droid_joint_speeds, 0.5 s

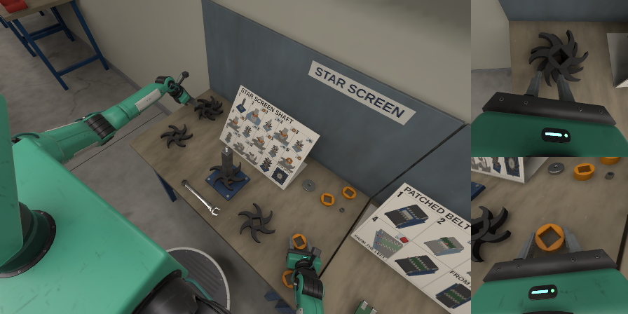R joints -18 48 -18 102 -132 14 -12, 479 -348 22, 74 36 -57, 44 -90 0, 56. L joints 40 32 -26 51 -121 53 -32, 788 441 88, 54 -23 -81, -37 -93 1, 34. Torso joints 777. Base. Camera 147 -255 956, 46 30 -83, 57 -82 2

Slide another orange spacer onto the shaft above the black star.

[0.06, -0.12, 0.12, 0.41, -0.23, 0.51, 0.16, 0.63, 0.00, 0.00, 0.00, -0.01, 0.00, 0.00, 0.00, 0.69, 0.001, 0.000, 0.000, 0.000]
